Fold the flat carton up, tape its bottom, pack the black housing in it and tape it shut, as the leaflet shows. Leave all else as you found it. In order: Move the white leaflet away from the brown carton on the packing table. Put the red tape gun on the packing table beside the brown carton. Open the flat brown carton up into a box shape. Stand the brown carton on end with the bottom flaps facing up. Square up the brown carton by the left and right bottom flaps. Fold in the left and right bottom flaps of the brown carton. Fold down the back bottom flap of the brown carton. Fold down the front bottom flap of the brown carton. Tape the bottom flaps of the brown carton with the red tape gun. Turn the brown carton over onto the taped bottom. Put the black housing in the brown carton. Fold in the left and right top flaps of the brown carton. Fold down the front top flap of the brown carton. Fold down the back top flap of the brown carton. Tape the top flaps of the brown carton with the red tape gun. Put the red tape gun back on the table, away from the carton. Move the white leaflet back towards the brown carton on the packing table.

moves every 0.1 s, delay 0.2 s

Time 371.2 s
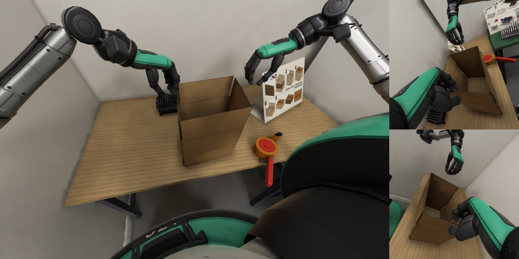C551 R560559354481598493403482519009t515535623i521559625m504560625r487561621l472563609e618551285 L485559334519598504427517433013t515467624i521440625m504439625r488439621l472435610e406549260

R505516500498511503500t500495502i500503501m500500501 L497518501500491496500t501494498i500503499m500503499
R499534498t500497501 L502536502t499509503i501495502m500498501
R496545498 L504545503t500498500i500500501m500501500e500517491
R494544499 L505542503t501490496i500505498m500503499
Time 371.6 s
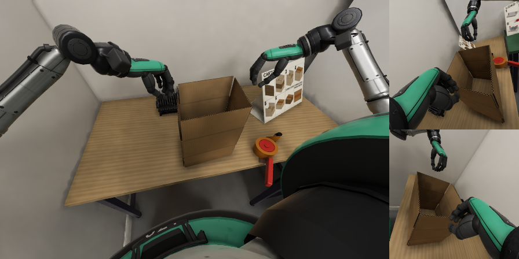C551 R562568355475596494409478536010t515534624i521559625m504560625r487561621l472563609e616562281 L484568334524597507438521424006t516462623i521442624m504441624r488439621l473437610e404555255

R483528495 L516527506t500504502i500498501m500499501
R472512491 L529512507t499508503
R470505491e500501499 L531506507i500494502
R473508493m500501500 L526508506i500494501
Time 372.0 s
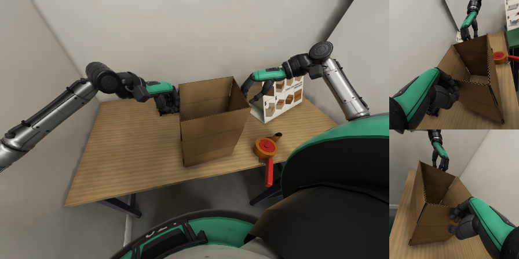C551 R555578353475597494409479535011t515533624i521559625m504560625r487561621l472563609e614568277 L490578336524597507438521424006t515463624i521444625m504441625r488439621l473437610e407560256

R476511494i501503501 L522512505i501491502
R478514494m500503501 L519516504500500499500i501489503
R481518495i501506502 L518519503i501488504
R484520496i501508502 L516521502i501486504
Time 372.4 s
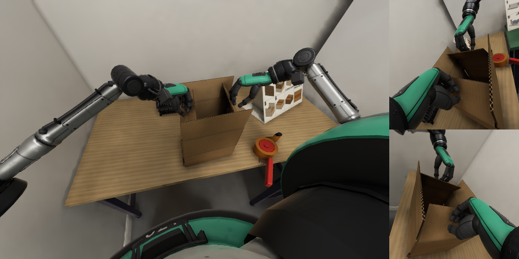C551 R545583350475597494409479535009t515533624i521555624m504560625r487561621l472563609e614569277 L500583339525597507438521424009t515466624i521446623m504440625r488439621l473437610e413562260

R488521498i501510502 L514520502i501487504
R491521498i501510502 L509520502
R493520499i500508502m500502500 L506519502
R496518499i500500501m500501500 L504518501i500499500
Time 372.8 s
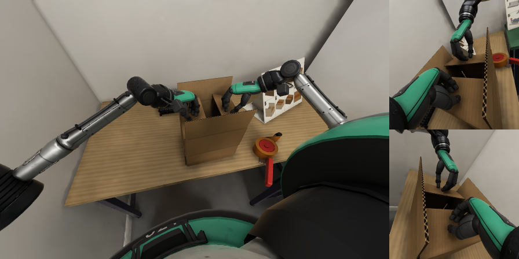C551 R540590349475597494409479535013t515533624i522563625m504561626r487561621l472563609e612572276 L504590340525597507438522424014t515466624i521434627m504440625r488439621l473437610e417565261

R498513500i499496500m500499500 L503513501i499506498
Rm500499500 Li499507498
R500504501499500500500i500497499 Lt502502501
hold
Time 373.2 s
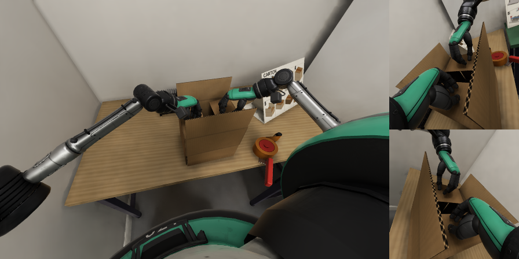C551 R539594349475597494409479535011t515535624i521562626m504561626r487561621l472563609e612573275 L506594340525597507438522424011t514465624i521437626m504440625r488439621l473437610e418567261

Lt502503501
R500500501t501498501 L500500500t502506501i500498500m500497500r500498500l500498500
R500487501 L500483499t502513500i500493500m500492500r500492500l500492500
R500472501t501498500 L500463499t501521500i500487500m500487500r500489500l500487500e496482508
R500463502 L502455499500502501500t501527499i500484500m500484500r500485500l500484500
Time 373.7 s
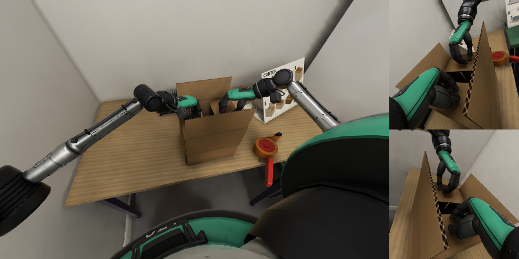C551 R539594349475597493409479535011t515534624i521560625m504561625r487561621l472563609e612572275 L506593340525597507438521424013t516466624i521438626m504438625r488438621l473436610e418566261

R499462503t500499500 L505461499500505502500t500521499i500481500m500483500r500483500l500484500
R499462507500500499500t499500500 L511476499500508504500t499514500i500481500m500483500r500482500l500487499
R498465510501501498500e505474519 L515488498500511505500t498511501i500483500m500483500r500482500l500488497
R496470517501502495500e504468523 L517495497500513505500t499512501i500484500m500483500r500486500l500488495
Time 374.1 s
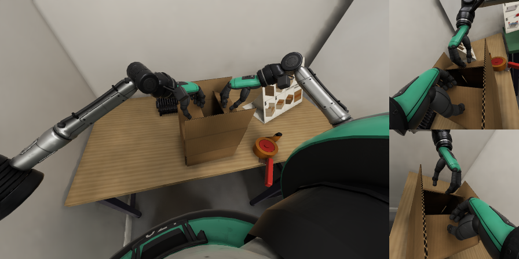C551 R539579350475597493409479535013t516532624i521560625m504561625r487561621l472563609e613566281 L507577339523597506435520427062t517494624i521417626m504418626r488418621l472415610e419557267

R495475523502502491500t500501500 L516497497500513506500t500514498i500485498m500483499r500483499l500487495
R495477527502503490500 L515498496500513506500t500515495i500485495m500483496r500483496l499483491
R495477529503504490500 L515498496500513506500t500515493i500485492m500484493r500486495l499483489
R495479530503504491500 L516498495501512505500t499517490i500485490m500485490r500483489l499484487
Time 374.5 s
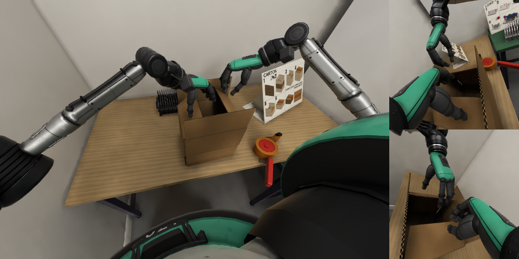C551 R537566359486599496408489537012t515533624i521560625m504561625r487561621l472563609e613552292 L514575338515599502419513442096t515513623i521392623m504392624r488393620l472396602e426553271

R494482531503503491500 L517497495501512505500t498513492i500488491m500489491
R493488532502502494500 L516498495500513506500t498507495m500493495
R491494533501501496500 L516498495500513506500t501502498e517484509
R491499534501500498500 L516497496500513505500r500499500l500499499e516479509
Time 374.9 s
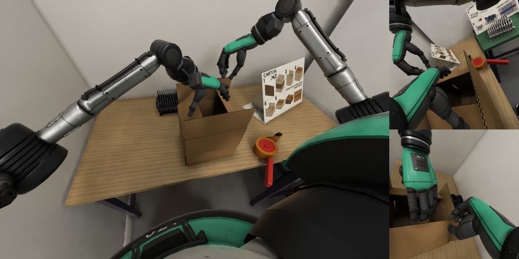C551 R536559370497600499409498541012t515533624i521560625m504561625r487561621l472563609e601551305 L520574336508600501411508456096t514529613i521377613m504377614r488377610l471381590e434550275

R491501534 L516498497500512505500e517478508
R492503531 L510507498500507503500e508485504
R492507525 L504517499e499493501
R495513514 L499523500501500500500e494498499
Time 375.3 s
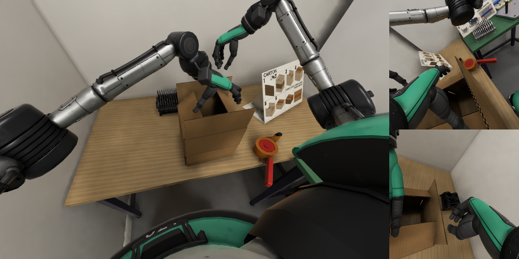C551 R532558384500600499409500541012t515533624i521560625m504561625r487561621l472563609e589550314 L526574335500600500404500473096t515530612i521376612m504375614r488375610l471379589e440542278

R497518504 L499523500e496499499
R500520499 L499523499e496500499
R501520498 L500524499e498504499
R501520498 L500524499e499508499
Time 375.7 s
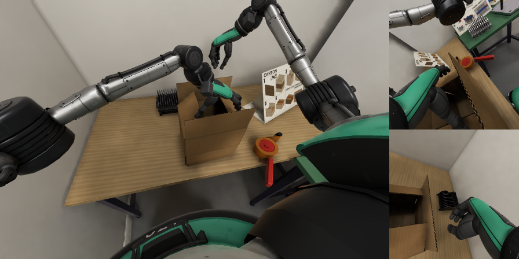C551 R530565389500600500409500541012t515533624i521560625m504561625r487561621l472563609e587552314 L526585335500600501404500473096t515530612i521376612m504375614r488375610l471379589e438541278

R500519498 L500523500
R499520498 L499525500
R500519499 L498525500i500501501m500502501
R501513499 L499518500m500503501
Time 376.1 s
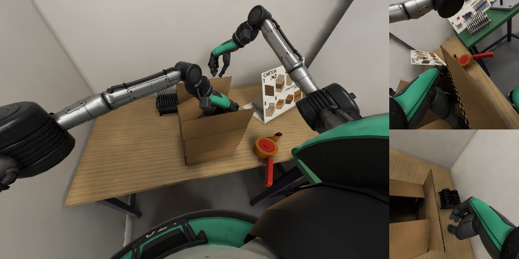C551 R531573388500600500409500541012t515533624i521560625m504561625r487561621l472563609e589555312 L527592335500600501404500473096t515531612i521375612m504374612r488375610l471379589e438544278

R501505500 L499510501
L499506500499500501500m500504502
Lm500504503
hold
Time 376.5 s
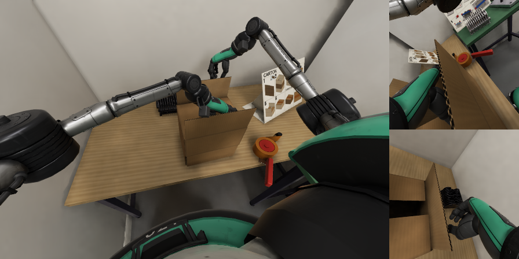C551 R531577388500600500409500541012t515533624i521560625m504561625r487561621l472563609e590557311 L527596335501600501404501473096t515532611i521376612m504374612r488375610l471379589e438546278

Li501501500
R500500501 Lt500498502m500505503
R500500502
hold
Lt501497502i499499500m501505504
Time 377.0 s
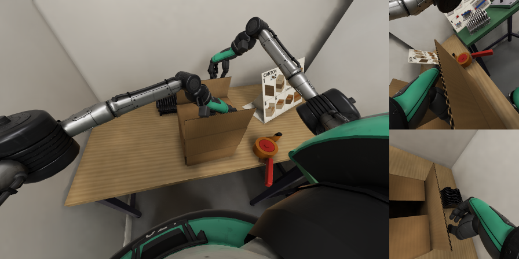C551 R531577388500600500409500541012t515533624i521560625m504561625r487561621l472563609e589556312 L527596335501600501404501473096t515532612i522377612m504374612r488375610l471379589e438546278

Lt501497501m501506504
hold
R500500500
R500500497
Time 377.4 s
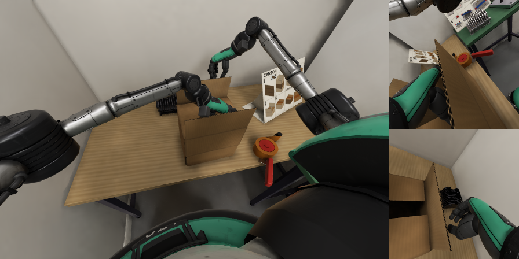C551 R531577389500600500409500541012t515533624i521560625m504561625r487561621l472563609e589556312 L527596335501600501404501473096t515531611i521376612m504374613r488375610l471379589e438546277

R500501491500501500500 Lt500499501m500507503
R502500485
R504498479 Lt500500501
R506498477 Lt500499500m500507503
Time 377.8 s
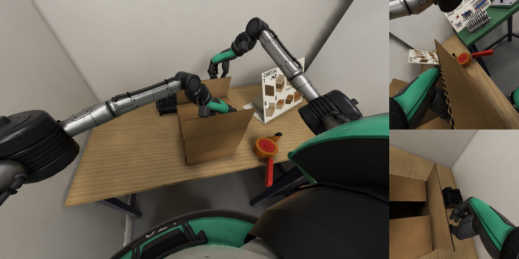C551 R531577385500600500409500542012t515534624i521560625m504561625r487561621l472563609e592557309 L527596335501600501404501473096t515532611i521376612m504375613r488375610l471379589e438546277

R506500476
R506503476t501498500 Lm499507503
R506507477 Lt498499501
R506511479t503496501 Lt497500500m497505503
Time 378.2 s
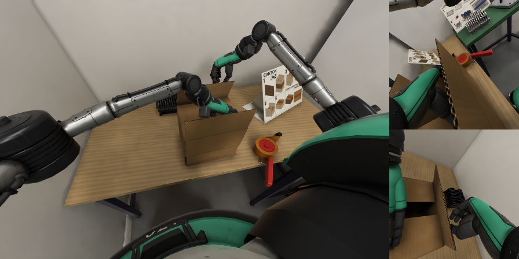C551 R533577375500600500409500542009t513536624i521560625m504561625r487561621l472563609e601557303 L527597334501600501403501474096t516532610i521376612m506377614r488375610l471379589e438547277

R506514481 Lt497500500
R506517484t504495502 L498504502t497500500m497504502
R504520487t506493502
R502521490 Lm497503501
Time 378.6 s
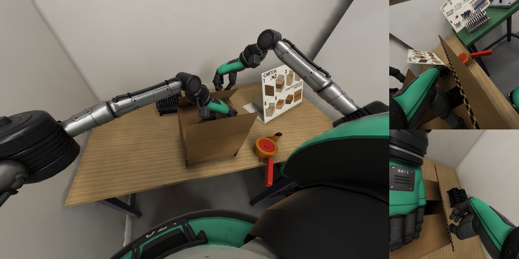C551 R536581367500600501409499542007t512538623i521560625m504561625r487561621l472563609e608555297 L527597335501600501403501474096t515533610i521376612m505378614r488375610l471379589e438547278

R501521493t506492502 Lm497502501
R501519495t505493502 Lm497502501
R501517497t505493502 Lm497502501
R501514498 Lm497501501
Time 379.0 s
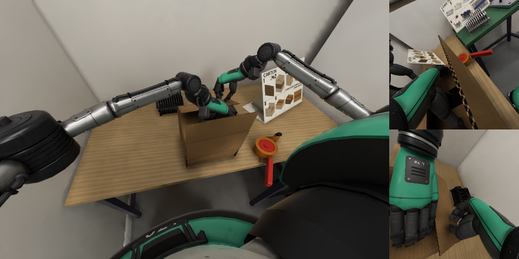C551 R536587364500600500409500542011t515534624i521560625m504561625r487561621l472563609e612554293 L527597335501600501403501474096t514533610i521376612m504377614r488375610l471379589e438547278

R501512499
R501511500
R501512500 Lm498501501
R501512500t502496501
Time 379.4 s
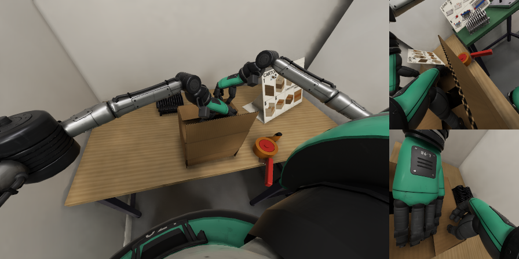C551 R537591364500600500409500542013t517532625i521560625m504561625r487561621l472563609e612555292 L527597335501600501403501474096t514533610i521376612m503377614r488375610l471379589e438547278

Rt501496501 Lm498500501
Rt501496501
Rt501496501 Lm499500500
Lt501500500
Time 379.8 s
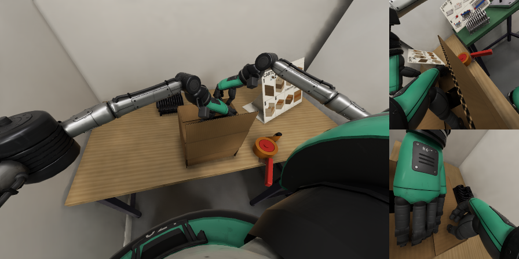C551 R537592364500600500409500542012t516533625i521560625m504561625r487561621l472563609e612555292 L527597335501600501403501474096t513533610i521376612m503376614r488375610l471379589e438547278

Rt500496501 L500496502t501505496i500496496m499495496r500496496l499497496
Ri499501500 L500482502m500494495
L497467497t501494504i500508506m501506505r500507505l501506506e493480502
Rt500497501 L491456489t501488508i500512509m502512509r500511509l501511510e483471500
Rt499497501 L485452487i500513509m501512509r500511509l501512510e478471497
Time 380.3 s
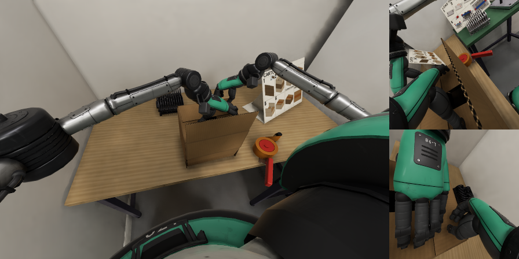C551 R537592363500600500409500542012t516533625i520560625m504561625r487561621l472563609e612555292 L525588333500600501404500473096t515533610i521378614m503376614r488377611l471383592e437543278

L480451490t500491506i500512508m500512508r500511508l500511508e479476495
R500509501 L478455494499499500500i500511507m500512507r500513506l500509506e482480495
Ri501500500 L478459496499498500500t500495503i500513505m500512504r500514504l500510505e483482494
Rt499496501 L483471496499494500500t500496502i500513502m500513501r500512502l500509504e485485494
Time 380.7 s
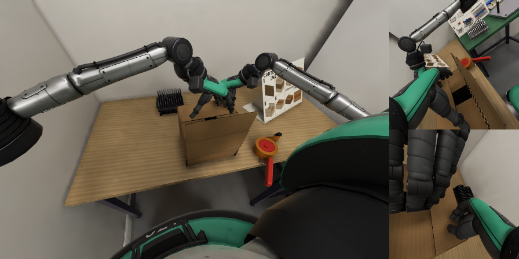C551 R537592364500600500409500542012t516533625i520561625m504561625r487561621l472563609e612555292 L519571329500600501404500473096t515522618i521391623m504390624r488390620l472397603e428533276

L492484494499487500500t500493504m500512500r500511500
L498495493500482500500t500492504i500505500m500505500r500505500l500501501
L499499492500481500500t500489504i500504500m500505500r500505500l500500501
L499501493500481500500t500487502
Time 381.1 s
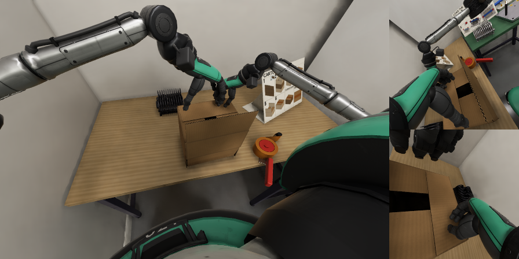C551 R536592364500600500409500542012t515533624i521561625m504561625r487561621l472563609e612555292 L514562326500600501410500457095t515514622i521405625m504405625r488404621l472406607e422527273

L500500493499481500500
L500501493499481500500
L500501492500481500500t500496500e498483496
L499501492500481500500t501485501i500509501m500505500
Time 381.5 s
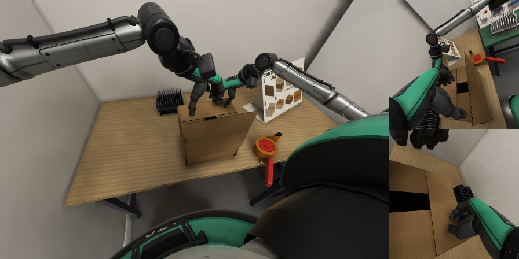C551 R536592364500600500409500542012t515534624i521561625m504561625r487561621l472563609e612555292 L514563322500600500427500432079t515501624i521408625m504408625r488407622l472408608e419522271

L499500492500481500500t500498500i500501500m500501500
Rt501496500 L500502493500481500500t500502500m500499500
L501503493500481500500
L500514495499485501500
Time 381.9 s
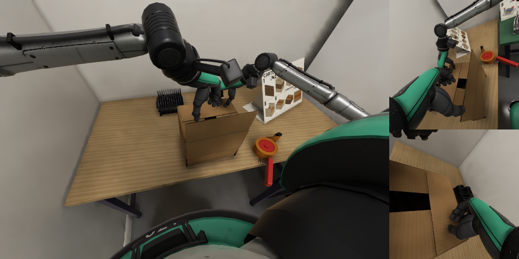C551 R536592364500600500409500542012t515533624i521560625m504561625r487561621l472563609e612555292 L513563319500600501445501416072t515496625i521410625m504409625r488407622l472408608e419516270

Rt501498500 L498530499499492501500
Rt501505499i500498499m500499499 L497533509499497500500
Rt502512497i499495498m500497499 L494520522e500509502
Rt502519494i499491497m500495498 L493508529
